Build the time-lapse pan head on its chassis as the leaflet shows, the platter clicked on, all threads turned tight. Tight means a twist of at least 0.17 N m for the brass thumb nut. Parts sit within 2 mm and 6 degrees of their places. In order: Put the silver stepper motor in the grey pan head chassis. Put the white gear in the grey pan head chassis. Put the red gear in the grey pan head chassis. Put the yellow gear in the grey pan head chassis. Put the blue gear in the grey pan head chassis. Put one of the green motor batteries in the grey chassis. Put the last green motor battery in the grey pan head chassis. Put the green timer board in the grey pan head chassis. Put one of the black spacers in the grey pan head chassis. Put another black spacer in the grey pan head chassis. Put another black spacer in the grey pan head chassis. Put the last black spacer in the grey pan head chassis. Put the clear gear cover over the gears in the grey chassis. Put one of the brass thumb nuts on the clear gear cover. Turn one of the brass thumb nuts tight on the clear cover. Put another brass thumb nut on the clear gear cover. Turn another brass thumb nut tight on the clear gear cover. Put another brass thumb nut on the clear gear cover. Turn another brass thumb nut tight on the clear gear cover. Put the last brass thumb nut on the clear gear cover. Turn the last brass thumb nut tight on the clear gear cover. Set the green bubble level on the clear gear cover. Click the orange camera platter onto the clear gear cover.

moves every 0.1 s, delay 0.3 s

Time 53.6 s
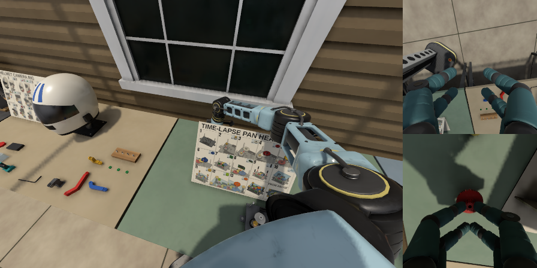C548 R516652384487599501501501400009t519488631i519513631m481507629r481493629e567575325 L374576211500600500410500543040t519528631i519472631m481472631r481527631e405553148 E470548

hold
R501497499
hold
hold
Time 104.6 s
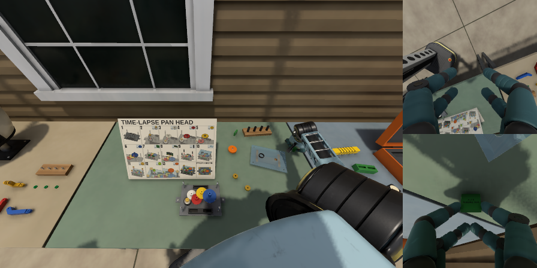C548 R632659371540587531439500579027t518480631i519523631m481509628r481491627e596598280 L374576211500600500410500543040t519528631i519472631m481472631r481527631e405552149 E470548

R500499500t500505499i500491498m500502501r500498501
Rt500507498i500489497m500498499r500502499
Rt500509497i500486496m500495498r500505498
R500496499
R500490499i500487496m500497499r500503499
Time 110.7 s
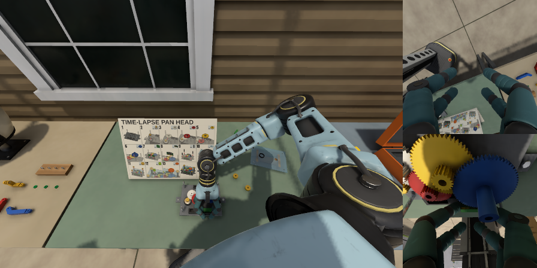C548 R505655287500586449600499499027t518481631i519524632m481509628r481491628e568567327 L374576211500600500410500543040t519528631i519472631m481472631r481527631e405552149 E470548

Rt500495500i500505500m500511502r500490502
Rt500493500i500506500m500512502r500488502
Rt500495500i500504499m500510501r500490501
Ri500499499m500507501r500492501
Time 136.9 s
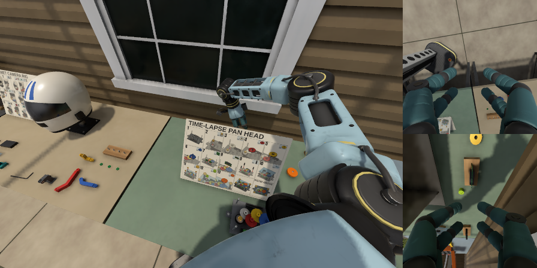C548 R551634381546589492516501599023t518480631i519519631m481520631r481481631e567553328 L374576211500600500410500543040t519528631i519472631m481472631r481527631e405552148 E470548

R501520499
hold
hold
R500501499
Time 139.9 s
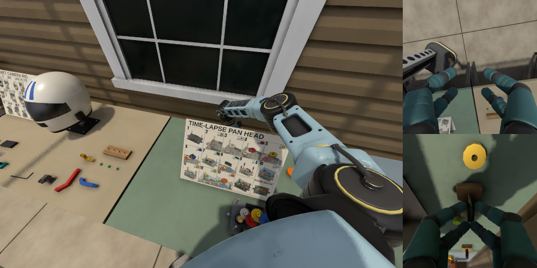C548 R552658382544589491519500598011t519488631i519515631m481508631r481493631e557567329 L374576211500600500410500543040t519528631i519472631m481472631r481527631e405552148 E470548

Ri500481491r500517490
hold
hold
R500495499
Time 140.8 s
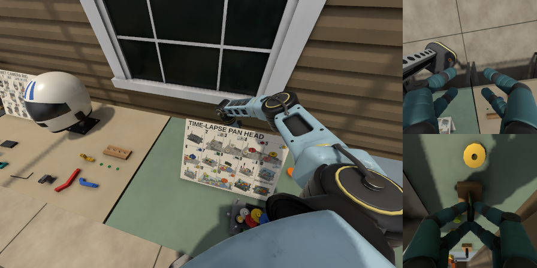C548 R552655382544589492518500598006t519490630i519513631m481506630r481495630e559565329 L374576211500600500410500543040t519528631i519472631m481472631r481527631e406552148 E470548

R501468499
R501476499
R501486499
R501493499
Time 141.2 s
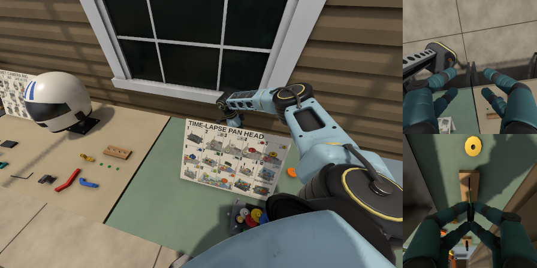C548 R552643382544589492518500598006t519490630i519513630m481506630r481495630e564559329 L374576211500600500410500543040t519528631i519472631m481472631r481527631e405552148 E470548

hold
hold
hold
hold
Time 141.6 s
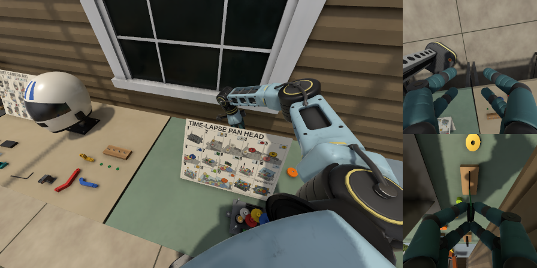C548 R552640381544589492519500598006t519490630i519513631m481506630r481495630e566557329 L374576211500600500410500543040t519528631i519472631m481472631r481527631e405552148 E470548

hold
R500499499
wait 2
B498499500
B493494500
B485488500
B476481500
B468476500
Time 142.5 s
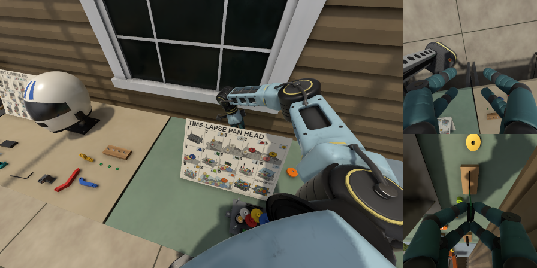C548 R552640381545589491519500598006t519490630i519513630m481506630r481495630e567557328 L374576211500600500410500543040t519528631i519472631m481472631r481527631e407552148 E470548

B462471500
B457467500
B452463500
B449461500
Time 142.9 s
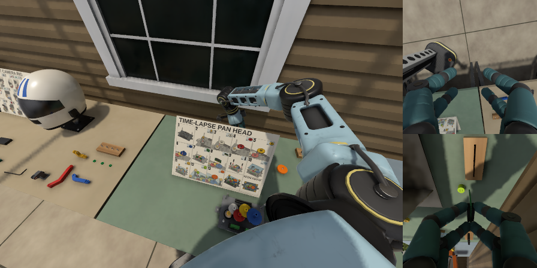C548 R552640381544589492519500598006t519490630i519513631m481506630r481495630e567557328 L375576210500600500410500543040t519528631i519472631m481472631r481527631e406552148 E470548

B447459500
B447459500
B448460500
B450462500
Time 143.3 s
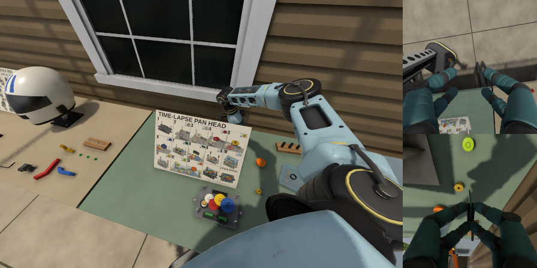C548 R552640381544589492519500598006t519490630i519513630m481506630r481495630e562557330 L374576211500600500410500543040t519528631i519472631m481472631r481527631e402552149 E470548

B454464500
B459468500
B464472500
B470477500
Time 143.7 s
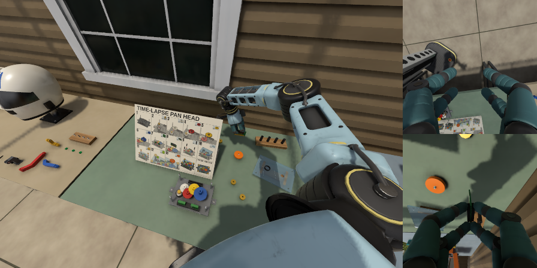C548 R551640382544589492519500598006t519490630i519513630m481506630r481495630e564557329 L374576211500600500410500543040t519528631i519472631m481472631r481527631e405552149 E470548

B478483500
B487490500
hold
hold
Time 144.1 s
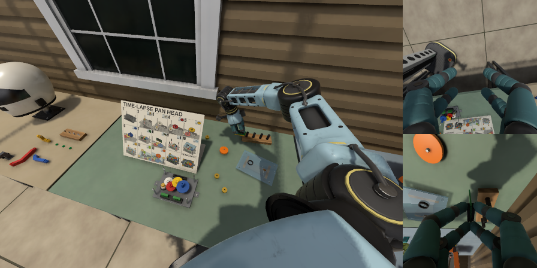C548 R551640382544589492519500598006t519490630i519513631m481506630r481495630e564557330 L373576211499600500410499543040t519528631i519472631m481472631r481527631e404552149 E470548

hold
hold
hold
hold
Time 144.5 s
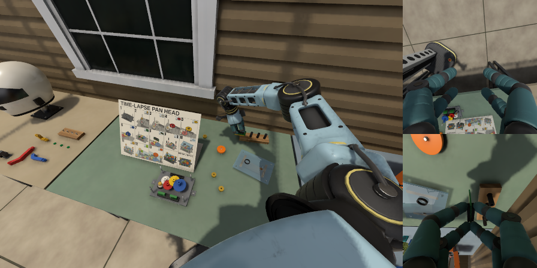C548 R552640381545589491519500598006t519490630i519513630m481506630r481495630e566557329 L374576211500600500410500543040t519528631i519472631m481472631r481527631e406552148 E470548

hold
hold
hold
R500496497
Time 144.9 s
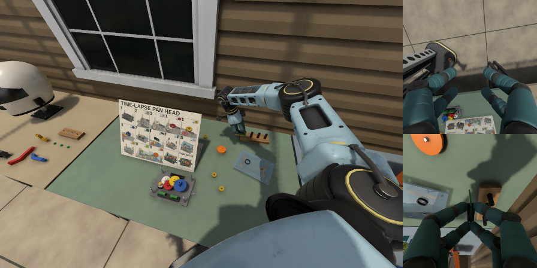C548 R551640382544589492519500598006t519490630i519513630m481506630r481495630e565557329 L374576211500600500410500543040t519528631i519472631m481472631r481527631e405552148 E470548

R499492493
R496487484
R492483473
R487481459500501500500
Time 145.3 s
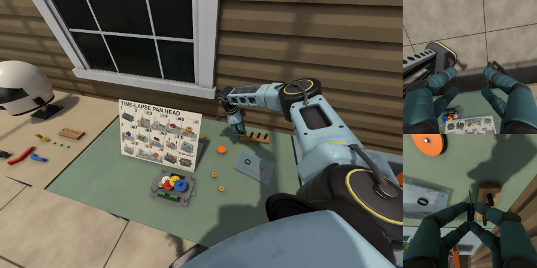C548 R551638380544589492519500598006t519490630i519513630m481506630r481495630e566556329 L374576211500600500410500543040t519528631i519472631m481472631r481527631e406552148 E470548

R483480446
R480481436499502500500
R477482431499502500500
R470486434499503500500
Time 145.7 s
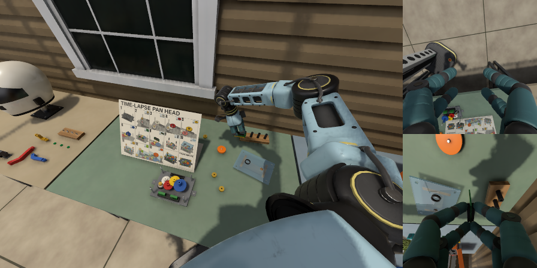C548 R547633369544589492519499598006t519490630i519513630m481506630r481495630e574552326 L374576211500600500410500543040t519528631i519472631m481472631r481527631e405552148 E470548

R463490440
R453496451e474497511
R444501462499502499500e456498517
R435505472
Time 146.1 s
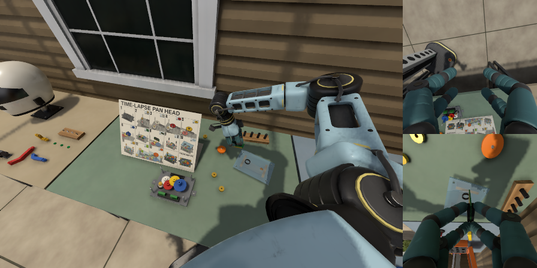C548 R535628346544590492521499598006t519490630i519513630m481506630r481495630e578550325 L374576211500600500410500543040t519528631i519472631m481472631r481527631e405552149 E470548

R428509478499502500500
R424511481499502501500
R423512482499502501500
R422512483499502501500
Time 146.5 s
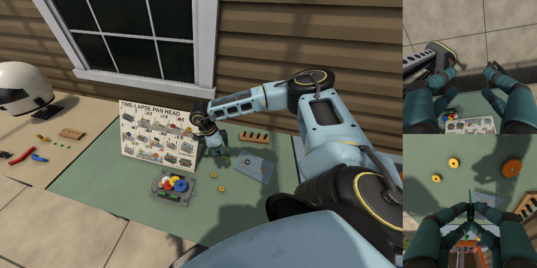C548 R514631337545589490523499597006t519490630i519513630m481506630r481495630e562551330 L374577211500600500410500543040t519528631i519472631m481472631r481527631e406552148 E470548

R423513483500502501500
R428515484
R436519485
R449524488500501502500
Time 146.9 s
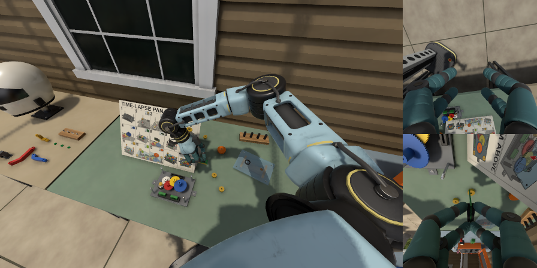C548 R492634333545588488525500597006t519490630i519513630m481506630r481495630e537557330 L374577211500600500410500543040t519528631i519472631m481472631r481527631e406552148 E470548

R463530491
R478532495
R489532497
R496526498
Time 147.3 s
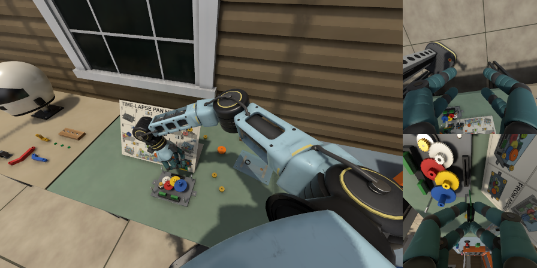C548 R472643329545588487526500596006t519490630i519513630m481506630r481495630e519564323 L374577211500600500410500543040t519528631i519472631m481472631r481527631e407552148 E470548

R499519498
R500511499
R501505499501500501500
hold
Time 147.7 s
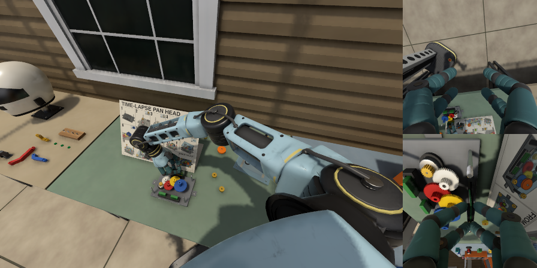C548 R470651328545589487526500596006t519490630i519513630m481506630r481495630e514570319 L374577211500600500410500543040t519528631i519472631m481472631r481527631e406552148 E470548

hold
hold
hold
R500501500501500499500
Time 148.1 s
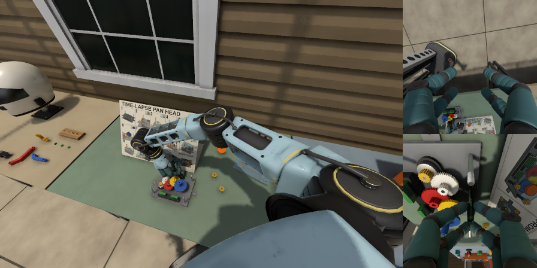C548 R470652328544589488526500596006t519490630i519513630m481506630r481495630e513571319 L374577211500600500410500543040t519528631i519472631m481472631r481527631e406552148 E470548

R500502501501499498500
R500503501501499498500
R500502501502499498500
hold
hold
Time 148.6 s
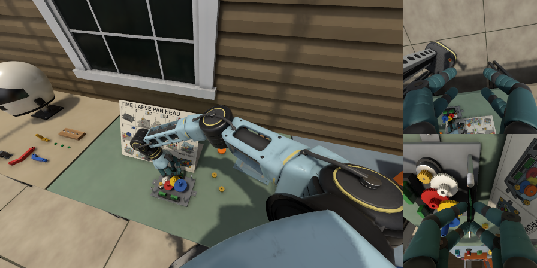C548 R470653329546588489526499597006t519490630i519513630m481506630r481495630e512571318 L374577211500600500410500543040t519528631i519472631m481472631r481527631e406552148 E470548

hold
hold
hold
R502500500
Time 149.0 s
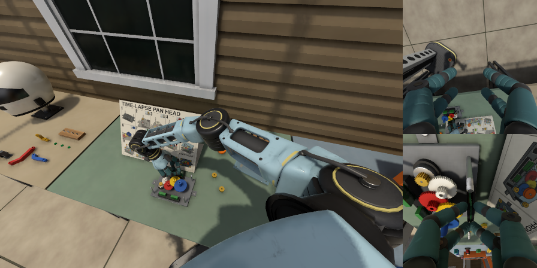C548 R469653329547588491525497597006t519490630i519513630m481506630r481495630e511572317 L374577211500600500410500543040t519528631i519472631m481472631r481527631e406552148 E470548

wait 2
R502500500
R502500500500500499500
R502501500
R502503500
R502505499
R502506499
R501506499
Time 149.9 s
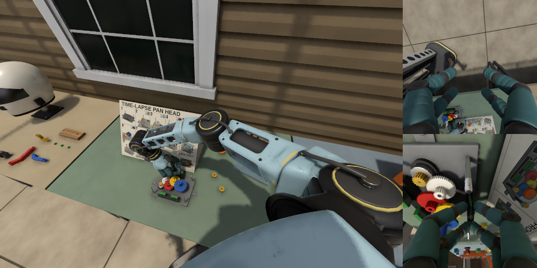C548 R470654329548587490525497597006t519490630i519513630m481506630r481495630e510572316 L374577211500600500410500543040t519528631i519472631m481472631r481527631e406552148 E470548

R501505500
R501504500
hold
hold
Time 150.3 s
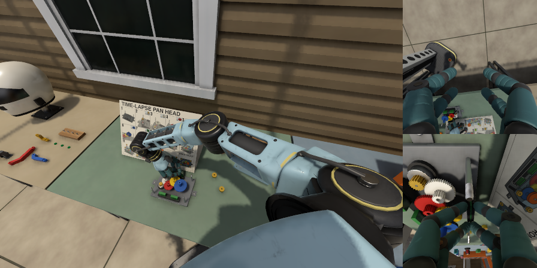C548 R470656329548587490525497597006t519490630i519513630m481506630r481495630e510574315 L374577211500600500410500543040t519528631i519472631m481472631r481527631e406552148 E470548

hold
Rt500506498i500490496m500492496r500508496
Rt500499500i500500501m500501500r500501500
Rt500498500i500502500m500502500r500498500
Rt500496500i500504500m500504500r500496500
Rt500495500i500505499m500507500r500491500
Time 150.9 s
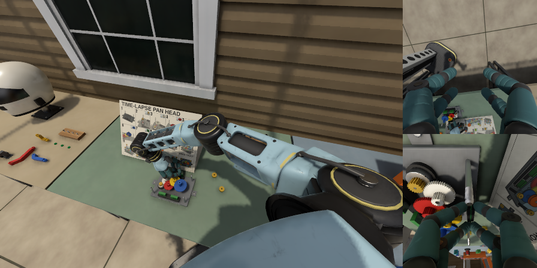C548 R470656329548587491525497597008t519489630i519513631m481507630r481494630e509574315 L374577211500600500410500543040t519528631i519472631m481472631r481527631e406552148 E470548

Rt500494500i500505499m500508500r500491500
Rt500497500i500501500
Rt500499501
Rm500502501r500498501
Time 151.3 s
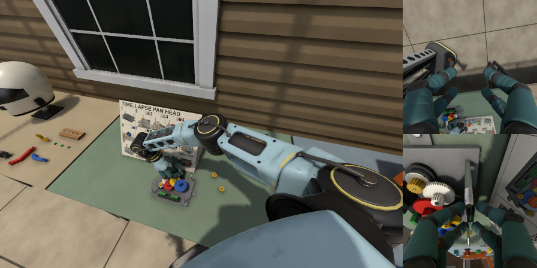C548 R470657329548587491525497597019t519483630i519519630m481514630r481486631e510574315 L374577211500600500410500543040t519528631i519472631m481472631r481527631e406552148 E470548

hold
hold
Rr500499500
hold
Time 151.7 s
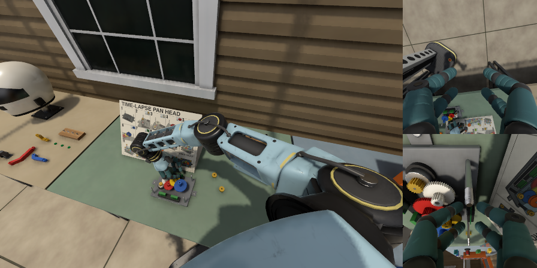C548 R470657329548587491525497597019t519483631i519518631m481517631r481484631e509574315 L374577211500600500410500543040t519528631i519472631m481472631r481527631e406552148 E470548

hold
R502496500
R502493500
R501487500
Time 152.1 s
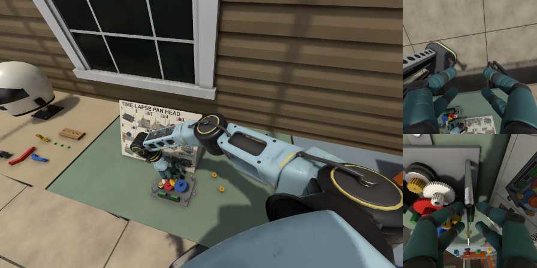C548 R470657329548587491525497597018t519483631i519517631m481517631r481483631e509574315 L374577211500600500410500543040t519528631i519472631m481472631r481527631e406552148 E470548

R501484499
R501484499
R502487499
hold
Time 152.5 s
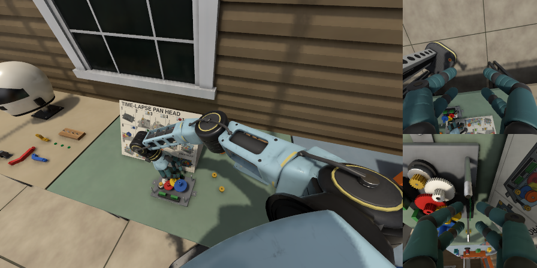C548 R470653329547588491525497597018t519483631i519517631m481517631r481483631e511572317 L374577211500600500410500543040t519528631i519472631m481472631r481527631e406552148 E470548

hold
hold
R501499500
hold
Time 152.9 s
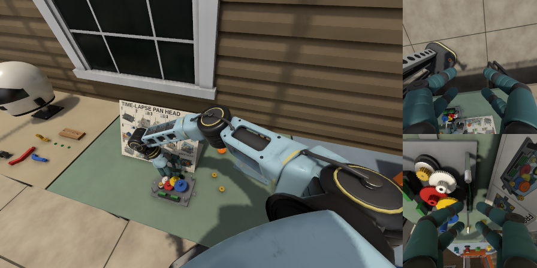C548 R470650329548587491525497597018t519483631i519517631m481517631r481483631e512570318 L374577211500600500410500543040t519528631i519472631m481472631r481527631e406552148 E470548

hold
R502495499500500501500
R503490499500501501500
R509483498500505501500
R517478496500511501500t500497500i500503501m500503500r500497500e522483518
R529476492500521501500
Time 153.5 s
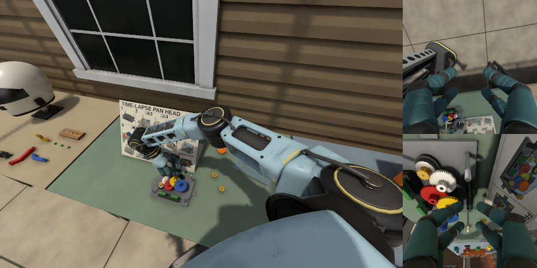C548 R470649329547588491525497597018t519483631i519517631m481517631r481483631e513569319 L374577211500600500410500543040t519528631i519472631m481472631r481527631e406552148 E470548

R542475489500530502500i500502500
R555478486501540502500
R564481484501547503500
R569485484501551502500
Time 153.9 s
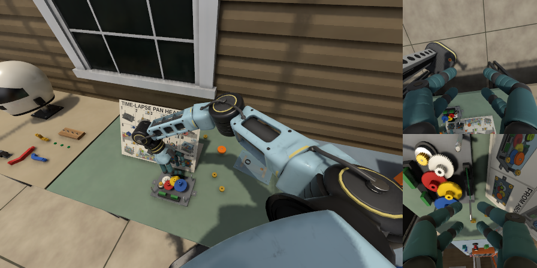C548 R480640326541589480549497587023t519480631i519520631m481520631r481480631e525562326 L374576211500600500410500543040t519528631i519472631m481472631r481527631e406552148 E470548

R569487487501553502500 L502499499
R565490496502554501500
R560494507502554501500
R554498523502554500500
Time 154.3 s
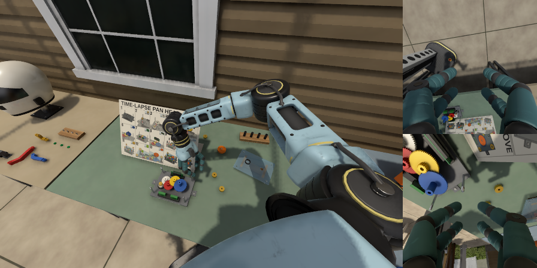C548 R498635321524591466585498553024t519480631i519520631m481520631r481480631e556557331 L374576211500600500410500543040t519528631i519472631m481472631r481527631e406552148 E470548

R550502536503553500500
R545505548503552499500
R543507555504552499500
R542508559504552498500
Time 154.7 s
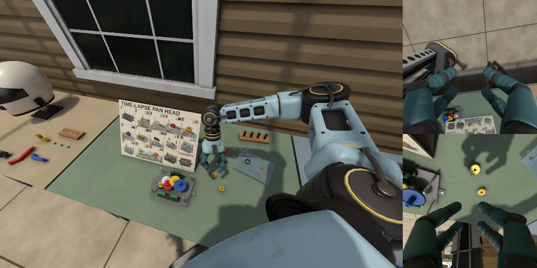C548 R516634327499592462600499493024t519480631i519520631m481520631r481480631e583556322 L374576211500600500410500543040t519528631i519472631m481472631r481527631e405552149 E470548

R542507560504552497500
R542507561504552497500e514497489
R542507562504552496500
R542507563503552496500
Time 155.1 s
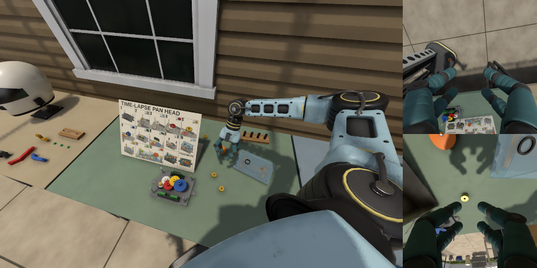C548 R531637349478594474573498432024t519480631i519520631m481520631r481480631e593556314 L374576211500600500410500543040t519528631i519472631m481472631r481527631e405552148 E470548

R543508563503552496500
R544508563503552495500
R543507562502550495500
R539506556502545495500
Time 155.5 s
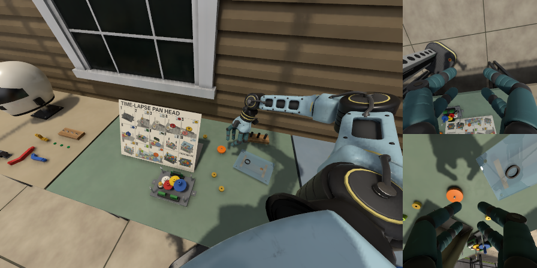C548 R543639368471595490528498404024t519480631i519520631m481520631r481480631e594556313 L374576211500600500410500543040t519528631i519472631m481472631r481527631e405552148 E470548

R533505548501539496500
R525504536501530497500
R517502525501521498500
R510501514
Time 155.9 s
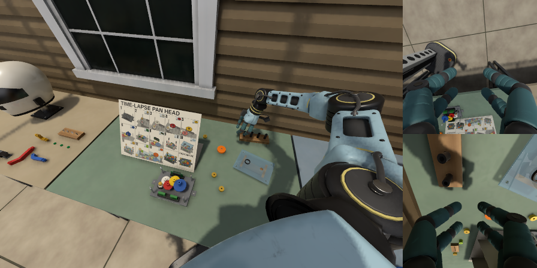C548 R558642389475597506470498404024t519480631i519520631m481520631r481480631e589558317 L374576211500600500410500543040t519528631i519472631m481472631r481527631e405552148 E470548

R504500506501505499500
hold
hold
hold
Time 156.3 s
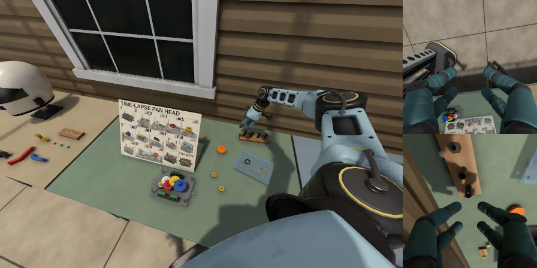C548 R562643394477597510457499410024t519480631i519520631m481520631r481480631e586559319 L374576211500600500410500543040t519528631i519472631m481472631r481527631e405552148 E470548

hold
hold
R499499499
hold
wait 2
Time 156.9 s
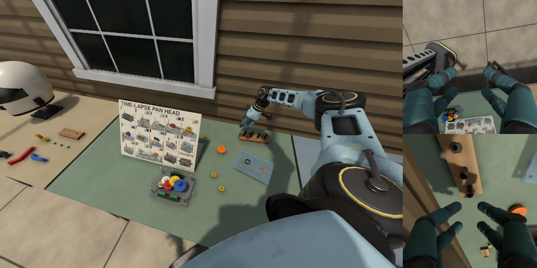C548 R561643394478597510457500410024t519480631i519520631m481520631r481480631e586559319 L374576211500600500410500543040t519528631i519472631m481472631r481527631e405552148 E470548

R499506499
R499514500
R499524500500500499500
R499529501
R499526500
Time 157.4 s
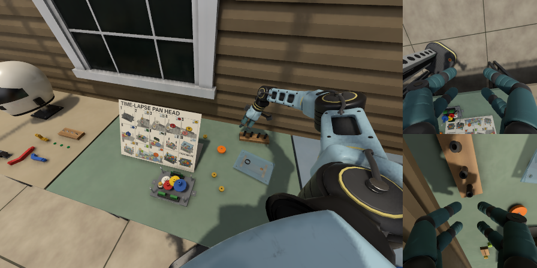C548 R561644395478597510457500410024t519480631i519520631m481520631r481480631e585560320 L374576211500600500410500543040t519528631i519472631m481472631r481527631e405552148 E470548

R500518500
R500509499501500500500
hold
hold
